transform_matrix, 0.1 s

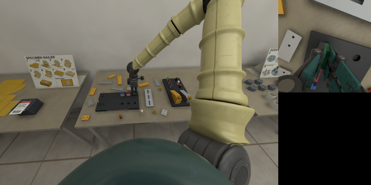R 628 -259 71, 0 0 -100, -91 41 0, 7. Base. Head -28 47. Camera 120 -38 653, 60 -32 -73, -47 -88 0
matrix: -0.408 -0.913 0.002 0.628 -0.913 0.408 0.002 -0.259 -0.002 -0.001 -1.000 0.071; gripper: 0.007
base: 0.000 0.000 0.000
head: -0.488 0.824

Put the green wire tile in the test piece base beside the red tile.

matrix: -0.407 -0.913 0.001 0.628 -0.913 0.407 0.002 -0.259 -0.002 -0.001 -1.000 0.065; gripper: 0.000
head: -0.487 0.824
